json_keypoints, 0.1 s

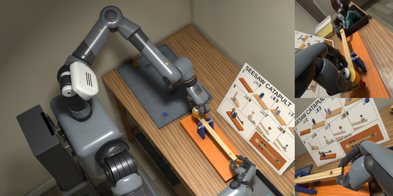R 509 -335 113, 1 93 -37, 97 -11 -22, 7, tips 17 28 123, 24 58 125, 6 45 63, -14 43 56. L 506 -63 167, -1 0 -100, -19 98 0, 37, tips 17 -20 123, 26 -73 124, 6 -73 124, -13 -40 67. Camera -1 -751 1562, 21 52 -83, 85 -52 -11
{"right": {"points": [507.2, -446.7, 158.1, 496.0, -333.9, 116.5, 522.0, -336.7, 110.5], "thumb": [17.1, 28.4, 123.1], "index": [24.5, 58.2, 124.9], "middle": [5.6, 45.0, 63.3], "ring": [-13.6, 43.0, 56.0]}, "left": {"points": [507.0, -63.1, 287.0, 500.6, -34.8, 167.2, 511.6, -90.5, 166.9], "thumb": [16.9, -20.0, 123.3], "index": [25.9, -73.3, 124.1], "middle": [5.6, -73.3, 124.1], "ring": [-13.1, -40.1, 66.6]}}

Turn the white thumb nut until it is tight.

{"right": {"points": [507.4, -446.8, 157.9, 499.4, -334.4, 115.6, 518.8, -336.5, 111.0], "thumb": [21.4, 44.5, 118.2], "index": [23.5, 43.5, 119.2], "middle": [5.6, 45.1, 63.3], "ring": [-13.5, 43.1, 56.0]}, "left": {"points": [506.3, -63.4, 287.9, 495.9, -36.3, 168.0, 516.9, -89.2, 167.7], "thumb": [17.0, -19.4, 123.3], "middle": [5.6, -73.3, 124.0], "ring": [-13.1, -40.1, 66.7]}}
